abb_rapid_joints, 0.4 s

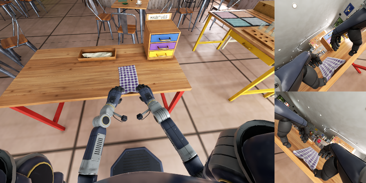R joints -44 -13 22 103 -3 -13 8, 496 -59 85, 62 23 -75, 71 26 66, 46, tips 15 16 124, 21 78 125, 4 78 125, -12 79 122, -27 80 109. L joints 13 -13 -23 103 33 -17 -40, 495 60 84, 62 -22 -76, -71 26 -66, 46, tips 15 -16 124, 21 -78 125, 4 -78 125, -13 -78 122, -28 -80 109. Torso joints 590. Base. Head -6 54. Camera 104 -7 661, 58 -6 -81, -10 -100 0
T_ROB_R: MoveAbsJ [-43.7,-12.5,22.4,102.7,-3.0,-13.1,8.0], vmax, fine, tool0;
T_ROB_R: g_MoveTo 46.3;
T_ROB_R: Set_thumb [14.8,16.3,124.2];
T_ROB_R: Set_index [21.0,77.5,125.4];
T_ROB_R: Set_middle [3.9,77.8,125.5];
T_ROB_R: Set_ring [-12.4,78.5,121.8];
T_ROB_R: Set_little [-27.2,80.4,109.0];
T_ROB_L: MoveAbsJ [13.0,-12.9,-23.3,102.8,33.3,-16.6,-39.6], vmax, fine, tool0;
T_ROB_L: g_MoveTo 46.5;
T_ROB_L: Set_thumb [14.8,-16.3,124.5];
T_ROB_L: Set_index [21.4,-77.6,125.4];
T_ROB_L: Set_middle [4.0,-77.8,125.3];
T_ROB_L: Set_ring [-12.6,-78.3,121.7];
T_ROB_L: Set_little [-27.8,-80.2,109.3];
Set_torso [589.6];
Set_base [0.0,0.0,0.0];
Set_head [-5.6,54.4];

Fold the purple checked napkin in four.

T_ROB_R: MoveAbsJ [-39.9,-13.2,19.5,95.3,-5.3,-2.5,9.7], vmax, fine, tool0;
T_ROB_R: g_MoveTo 49.9;
T_ROB_R: Set_thumb [14.8,14.7,124.2];
T_ROB_R: Set_index [21.0,79.6,125.4];
T_ROB_R: Set_middle [3.9,79.0,125.5];
T_ROB_R: Set_ring [-12.5,80.0,121.8];
T_ROB_R: Set_little [-27.2,81.6,109.0];
T_ROB_L: MoveAbsJ [-11.2,-12.5,-2.8,95.4,66.2,-6.5,-67.9], vmax, fine, tool0;
T_ROB_L: g_MoveTo 49.2;
T_ROB_L: Set_thumb [14.8,-14.6,124.4];
T_ROB_L: Set_index [21.4,-78.8,125.4];
T_ROB_L: Set_middle [4.0,-79.0,125.3];
T_ROB_L: Set_ring [-12.6,-79.5,121.7];
T_ROB_L: Set_little [-27.8,-81.3,109.3];
Set_base [0.0,0.1,0.0];
